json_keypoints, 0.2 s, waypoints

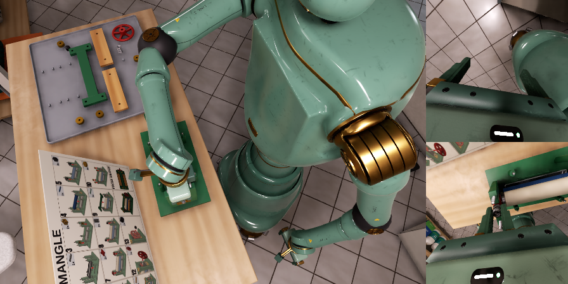R 409 108 1017, 1 0 -100, -5 -100 0, 18. L 75 344 521, 1 0 -100, 0 -100 0, 110. Base. Camera 402 331 1765, -15 -39 -91, -94 35 1
{"right": {"points": [408.0, 107.4, 1137.1, 410.4, 126.5, 1017.2, 408.4, 89.0, 1017.1]}, "left": {"points": [73.9, 343.3, 640.7, 74.9, 278.7, 520.6, 74.9, 408.7, 520.9]}, "base": [0.0, 0.0, 0.000]}

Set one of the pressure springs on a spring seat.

{"right": {"points": [407.4, 107.0, 1133.7, 409.6, 123.5, 1013.8, 407.9, 91.4, 1013.7]}, "left": {"points": [73.9, 343.2, 640.8, 74.9, 278.6, 520.6, 74.9, 408.6, 521.0]}, "base": [0.1, 0.2, -0.001]}
